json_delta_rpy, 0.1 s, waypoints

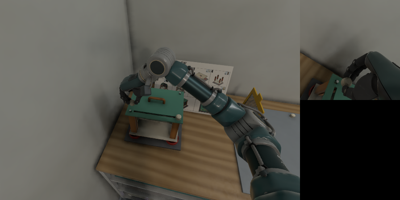R 520 53 290, 4 1 -100, 30 95 2, 15, tips 15 31 124, 23 60 125, 6 61 125, -10 43 56, -22 41 51. Base. Head -2 48. Camera 134 -6 717, 67 -2 -74, -4 -100 0

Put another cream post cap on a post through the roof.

{"arm": {"position": {"x": 2.9, "y": 12.9, "z": -4.2}, "rotation": {"roll": 0.2, "pitch": -0.1, "yaw": -0.6}, "grip": 0.00, "thumb": {"thumb_x": 0.2, "thumb_y": 6.9, "thumb_z": -1.8}, "index": {"index_x": -0.6, "index_y": -3.1, "index_z": -0.9}, "middle": {"middle_x": -0.1, "middle_y": -4.6, "middle_z": -1.5}, "ring": {"ring_x": -0.4, "ring_y": -0.5, "ring_z": -0.3}, "little": {"little_x": 0.5, "little_y": 0.1, "little_z": 0.3}}, "base": {"forward": -0.1, "left": -0.5, "turn_left": 0.0}, "head": {"pan": -0.3, "tilt": 0.1}}
